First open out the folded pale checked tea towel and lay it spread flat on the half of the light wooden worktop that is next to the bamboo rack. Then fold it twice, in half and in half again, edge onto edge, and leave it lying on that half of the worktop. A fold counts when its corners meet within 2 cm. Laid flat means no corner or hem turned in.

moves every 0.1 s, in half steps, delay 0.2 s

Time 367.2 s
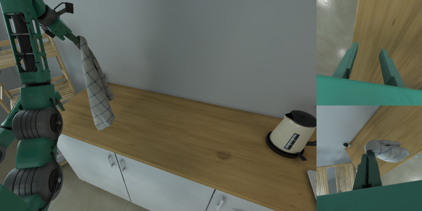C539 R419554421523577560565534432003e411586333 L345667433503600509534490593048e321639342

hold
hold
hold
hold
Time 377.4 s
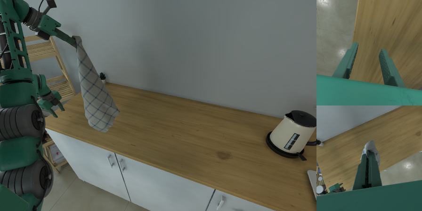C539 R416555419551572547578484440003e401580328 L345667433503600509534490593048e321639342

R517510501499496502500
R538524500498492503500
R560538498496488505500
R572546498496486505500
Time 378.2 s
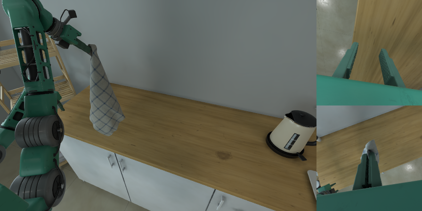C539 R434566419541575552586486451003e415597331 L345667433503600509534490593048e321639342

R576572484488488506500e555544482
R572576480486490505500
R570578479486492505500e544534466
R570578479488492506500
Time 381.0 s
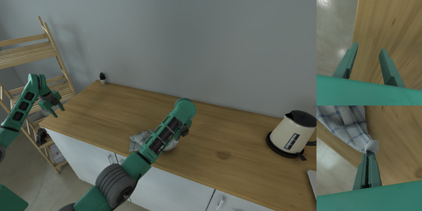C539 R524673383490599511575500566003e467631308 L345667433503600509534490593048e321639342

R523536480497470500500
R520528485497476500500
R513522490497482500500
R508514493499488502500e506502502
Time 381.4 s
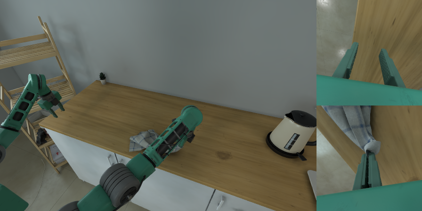C539 R529681378487599507558502582003e471630308 L345667433503600509534490593048e321638342

R505508497500492500500e503504500
Re500502500
hold
hold
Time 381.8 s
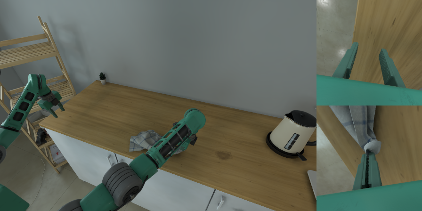C539 R531684377486599505551503586003e472630308 L345667433503600509534490593048e321639342

L525506494498498496500
L554512489496494492500
L582518483496492489500
L603520479495490486500
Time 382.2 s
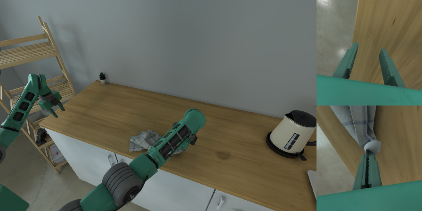C539 R531684377486599505551503586003e472630309 L348667432505600508533490594048e322640342

L615524476495488483500
L620524477495488481500
L621526475493488479500e530520501
L621524475494488482500
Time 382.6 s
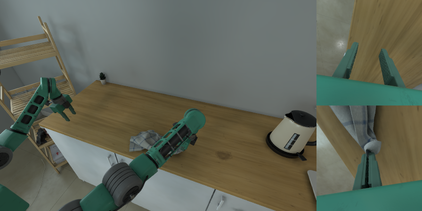C539 R531684377486599505551503586003e472630309 L370672428514599506525491597048e328645343

L622524474494488482500
L624524475495488481500
L624524475495488481500
L624526475493488479497
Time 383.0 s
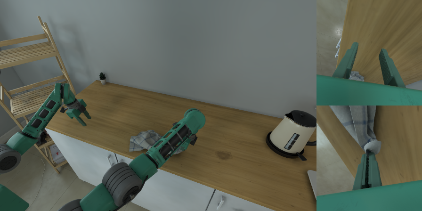C539 R531684377486599505551503586003e472630309 L393677423525597503516493598048e334648343

L623524477493488479500
L620524477495488481500
L606520479496488482500
L588518482497490485500
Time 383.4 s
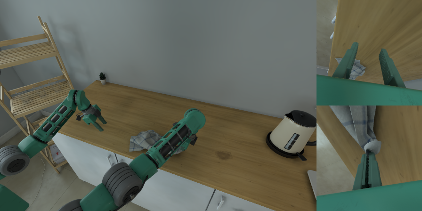C539 R531684377486599505551503586003e472630308 L422683416539592500506497600048e344652344

L564512489499492489500
L542508495499496492500
L522504497
hold
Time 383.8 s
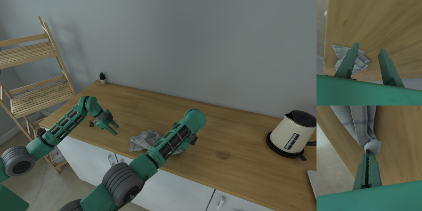C539 R531684377486599505551503586003e472630308 L439686413547588501499500600045e349655344

hold
hold
hold
hold
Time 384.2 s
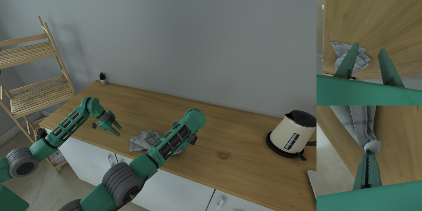C539 R531684377486599505551503586003e472630309 L440687412548588501499500600045e349656344

hold
L497500500 B500499500
L496500502
L496500502 B500498500
L496500502 B500497500
L493500502 B500496500
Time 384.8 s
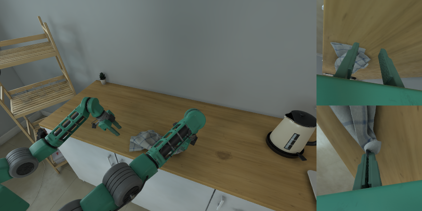C539 R531684377486599505551503586003e472630308 L440686413548588501499500600045e349656344

L493500502 B500495500
L490502503 B500495500
L489500504 B500495500
L488500506 B500494499
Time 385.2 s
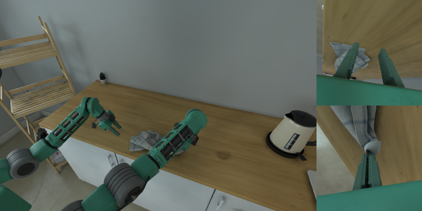C539 R533684376486599505551503586003e474630308 L440687412548588501499500600045e350657343

L485500506 B500493499
L486500505 B500493500
L486500505 B500493500
L485500506 B500492500
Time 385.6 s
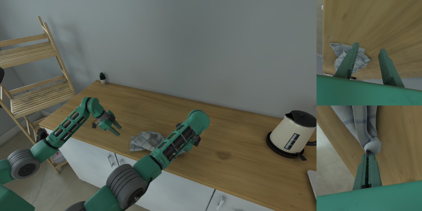C539 R535684375486599505551503586003e476630307 L440687413548588501499500600045e351657343

L483500505 B500491500
L482500506 B500491500
L482500506 B500491499
L481500508 B500490499
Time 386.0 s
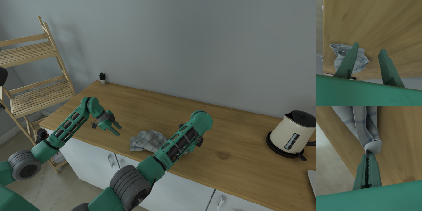C539 R539684374486599505551503586003e480630305 L440686412548588501499500600045e353658341

L481500508 B500490499
L479500507 B500489500
L479500507 B500489500
L478500508 B500489500
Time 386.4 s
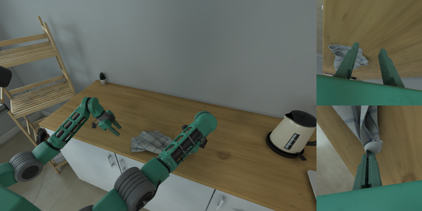C539 R543684372486599505551503586003e484630304 L440687412548588501500500600045e355659340

L478500508 B500489499
L478500508 B500489499
L478502508 B500489500
L478500508 B500489500
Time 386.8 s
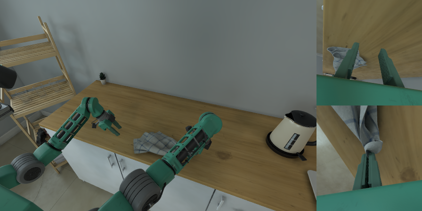C539 R547684370486599505551503586003e488630302 L440686413548588501500500600045e358660338

L478500508 B500489500
L478498508 B500488499
L478500508 B500488499
L478500508 B500489499
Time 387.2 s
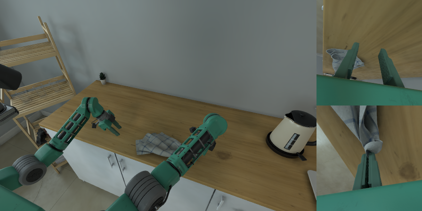C539 R551684369486599505551503586003e492630301 L440687413548588500500500600045e360660337

L477502507 B500489500
L477500507 B500489500
L478500508500498500500 B500489500
L481500508 B500490499
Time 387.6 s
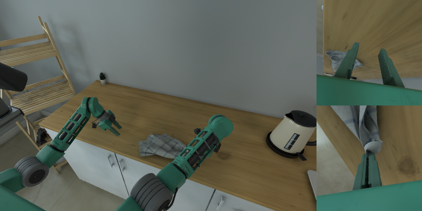C539 R557684366486599505551503586003e498630298 L440687413548588500500500600045e363661336

L479500507 B500490499
L479500507 B500490500
L481500508 B500490500
L484500508 B500491500
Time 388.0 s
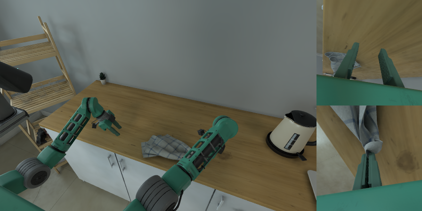C539 R561684365486599505552503586003e501630297 L440687412548588501499500600045e365661334

L484500508 B500491499
L483500505 B500492499
L483500505 B500492500
L485500506 B500493500
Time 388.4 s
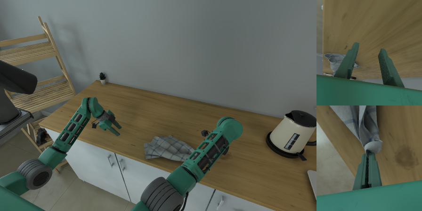C539 R564684363486599505552503586003e504630295 L440687413548588501499500600045e367662333

L486500505 B500493500
L489500504 B500493500
L489500504 B500494500
L489500504 B500495499
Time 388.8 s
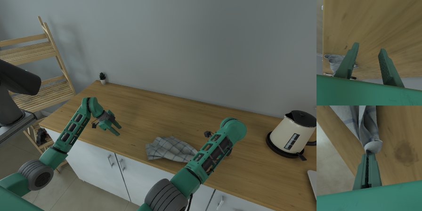C539 R568684362486599505552503586003e508630294 L440686413548588501499500600045e369662332

L489500504 B500496499
L492502504 B500496500
L494502501 B500496500
L494500501
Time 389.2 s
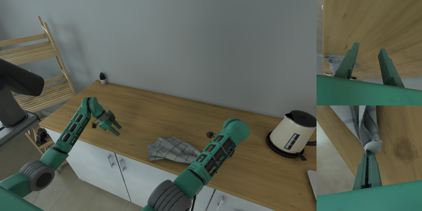C539 R570684361486599505552503585003e510630293 L440686413548588501500499600045e370662332

B500498500
L496500502
Le502514501
hold
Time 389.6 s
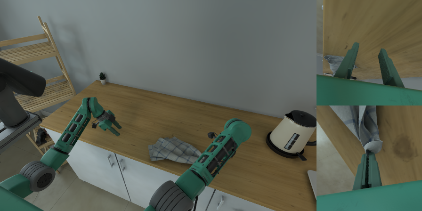C539 R571684360486599505552503586003e511630293 L440687413548588501500500600045e371662332

hold
L504500498
L520500490500504503500
L542498479501510508500
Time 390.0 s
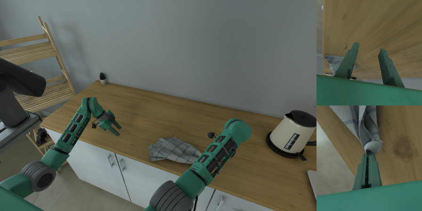C539 R571684360486599505552503586003e511630293 L440687413548588501499500600045e371663332

L564492467503516512500
L580492459503520515500
L590492453502522517500
L595492453502522520500
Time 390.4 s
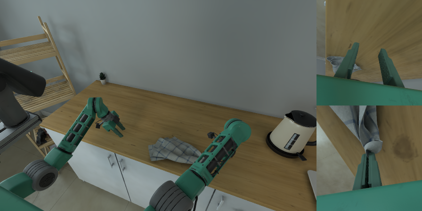C539 R571684360486599505552503586003e511630293 L448686408543590498506499600045e376660332

L597490451502522520500
L594490452504522518500
L582492457503520515500
L566494465503516512500
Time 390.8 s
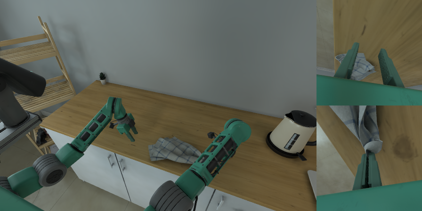C539 R571684360486599505552503586003e511630293 L468684398530595494522499597045e390651333

L547496476503512510500
L532498485501508506500
L517498491
hold
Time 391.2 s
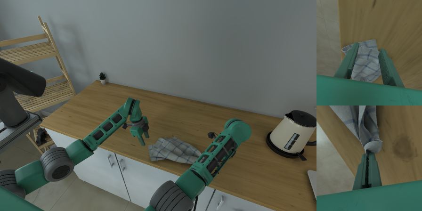C539 R571684360486599505552503586003e511630293 L483683390519598493535500594045e402639333

hold
hold
L514512501
L530524501500502500500
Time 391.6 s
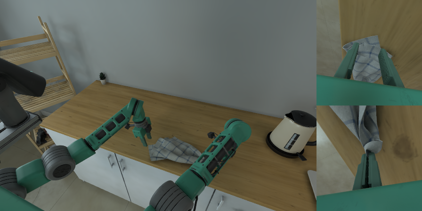C539 R571684360486599505552503586003e511630293 L484683389518598492536500593045e403639333

L546538500500506500500
L550544501501506498500
L540546501
L524542501501502498500
